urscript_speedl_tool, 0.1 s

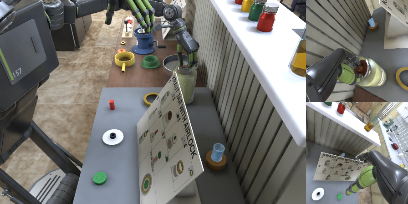R -62 241 605, 0 100 0, 95 0 -31, 96, tips 15 -12 123, 21 106 124, 4 106 125, -13 107 122, -28 104 102. L 143 550 914, 0 100 0, -67 0 74, 23, tips 15 -26 124, 24 -66 126, 6 -62 123, -10 -41 61, -22 -40 55. Base. Camera 1540, 0 64 77, 100 0 0

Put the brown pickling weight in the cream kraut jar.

speedl(in_tool([0.000, 0.004, 0.001, 0.00, 0.00, 0.00]), a=5) # right
rq_move(0) # right
set_thumb([0.000, 0.000, 0.000]) # right
set_index([0.000, 0.000, 0.000]) # right
set_middle([0.000, 0.000, 0.000]) # right
set_ring([0.000, 0.000, 0.000]) # right
set_little([0.000, 0.000, 0.000]) # right
speedl(in_tool([-0.003, 0.002, -0.020, 0.00, 0.00, 0.00]), a=5) # left
rq_move(186) # left
set_thumb([0.000, 0.000, 0.000]) # left
set_index([0.000, 0.000, 0.000]) # left
set_middle([0.005, -0.015, 0.008]) # left
set_ring([0.000, 0.004, 0.018]) # left
set_little([0.000, 0.000, 0.000]) # left
set_base([0.000, 0.000, 0.00])
